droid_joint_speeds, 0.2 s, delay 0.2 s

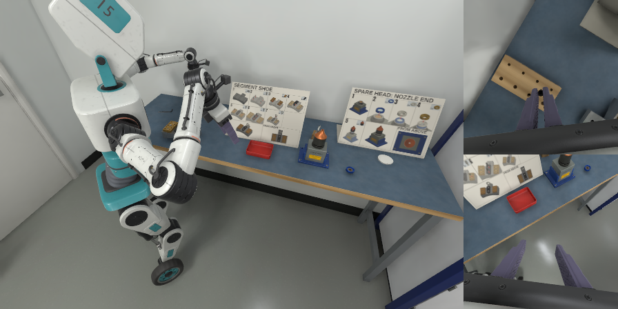R joints 138 79 -100 128 101 -97 50, 384 -329 286, 42 0 -91, 0 -100 0, 64. L joints 87 51 -78 86 84 -92 25, 552 311 123, 14 -2 -99, -16 -99 0, 11. Torso joints 375. Base. Camera 44 -897 779, 39 64 -67, 85 -52 0

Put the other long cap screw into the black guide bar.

[0.00, 0.00, 0.00, 0.00, 0.00, 0.00, 0.00, 0.50, -0.06, 0.10, 0.11, 0.70, 0.23, -0.07, -0.01, 1.00, 0.000, 0.000, 0.000, 0.00]
